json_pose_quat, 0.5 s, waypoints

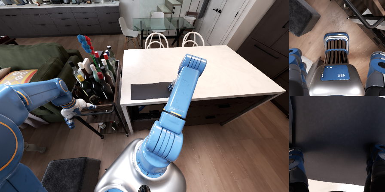R 179 -718 24, -2 -2 -100, 71 70 -3, 115, tips 0 -72 116, 15 68 118, -15 69 118. L 447 -25 195, 0 0 -100, 0 -100 0, 115, tips 0 72 116, 15 -71 117, -15 -71 117. Camera 28 -57 684, 39 -47 -79, -77 -64 0
{"right": {"position": [0.179, -0.718, 0.024], "rotation": [0.006, -0.386, -0.922, 0.013], "gripper": 0.115, "thumb": [0.000, -0.072, 0.116], "index": [0.015, 0.068, 0.118], "middle": [-0.015, 0.069, 0.118]}, "left": {"position": [0.447, -0.025, 0.195], "rotation": [0.000, 1.000, 0.000, 0.000], "gripper": 0.115, "thumb": [0.000, 0.072, 0.116], "index": [0.015, -0.071, 0.117], "middle": [-0.015, -0.071, 0.117]}}

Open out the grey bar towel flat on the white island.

{"right": {"position": [0.162, -0.735, 0.059], "rotation": [0.006, -0.382, -0.924, 0.010], "gripper": 0.079, "thumb": [0.000, -0.050, 0.116], "index": [0.015, 0.047, 0.118], "middle": [-0.015, 0.048, 0.118]}}
